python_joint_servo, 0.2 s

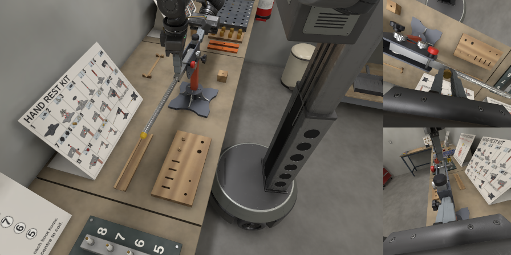R joints 41 49 -80 126 -16 -14 -130, 382 -53 264, 22 88 -42, 97 -24 0, 0. L joints 104 20 -116 121 -64 1 7, 428 142 301, -1 -3 -100, 1 100 -3, 18. Torso joints 943. Base. Camera 329 781 771, 5 -64 -77, -100 -9 1
right.servo_j([0.724, 0.860, -1.399, 2.205, -0.280, -0.236, -2.261])
right.gripper.move(0.000)
left.servo_j([1.815, 0.349, -2.027, 2.115, -1.109, 0.013, 0.131])
left.gripper.move(0.018)
torso.move(0.943)
base.move(0.000, 0.000, 0.000)

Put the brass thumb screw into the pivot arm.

right.servo_j([0.725, 0.858, -1.400, 2.204, -0.281, -0.237, -2.260])
left.servo_j([1.821, 0.344, -2.040, 2.111, -1.099, 0.019, -0.351])
left.gripper.move(0.014)
